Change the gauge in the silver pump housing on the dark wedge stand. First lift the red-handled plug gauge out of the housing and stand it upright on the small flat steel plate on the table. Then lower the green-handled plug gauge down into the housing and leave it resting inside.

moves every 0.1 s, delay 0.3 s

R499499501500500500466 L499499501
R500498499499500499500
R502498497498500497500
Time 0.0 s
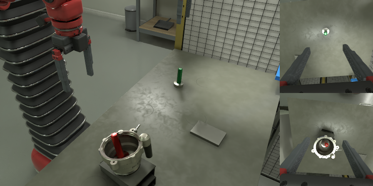C538 R459595384500600500553500585080e417533409 L547594500500600500553500585080e509532531

R507497493496500494500
R512495487493500489500e493517500 L498499501e501498498
R517494481490499485500e489523501 Le501499498
R521493477488499481500
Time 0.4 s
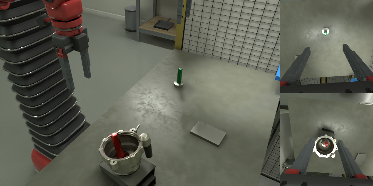C538 R460595383502600499553500585046e417533409 L548594500500600500553500585080e509532531

R520493477488499481500
R520491479488499482500
R520490482489498483500e496528507
R519490483489498484500e509541513
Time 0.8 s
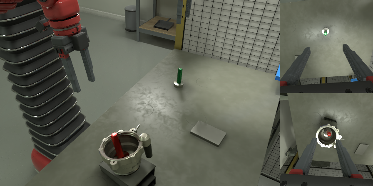C538 R466593377518598488552501585046e412540409 L547594500500600500553500585080e509532531

R517491483489499484500e521550519
R515494483490500483500e526552524
R512496484489501482500e528549530
R510497486488501481500e528546534
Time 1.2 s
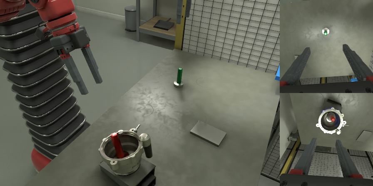C538 R473590371535591477550502587046e413549413 L547594500500600500553500585080e509532531

R508498489487501480500e526543538
R505498493486500480500e524541539
R501500497486500480500e521542539
R498501501486500480500
